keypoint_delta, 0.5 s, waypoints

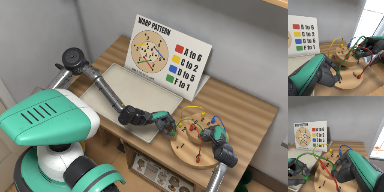R 181 1182 672, -54 74 41, 62 2 78, 1, tips 17 35 124, 16 58 125, 7 45 63, -10 43 56, -22 42 51. L 60 1215 707, 55 73 -40, -59 0 -81, 2, tips 15 -35 124, 16 -59 125, 7 -45 62, -10 -43 56, -22 -42 51. Base. Camera 1356, -4 80 59, 100 5 0

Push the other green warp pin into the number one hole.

R500511500503500502497501495t503530486i507470484m500500500r500500500l501499500 L501500500502500503497500496t501490497i501509497m500501501r500500500l501501501 B500500500
